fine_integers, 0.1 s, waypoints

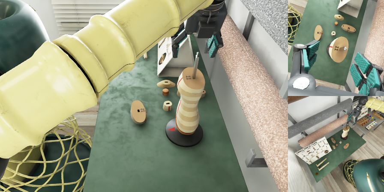R 684 -36 377, -9 36 -93, 97 24 0, 85. Base. Camera 678 -607 698, -16 73 -66, 98 22 1
68423,-3555,37716,-17358,-22210,-3363,8492,0,0,0

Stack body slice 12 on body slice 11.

59850,-3468,36233,-17817,-24176,-1430,8492,3,6,-1
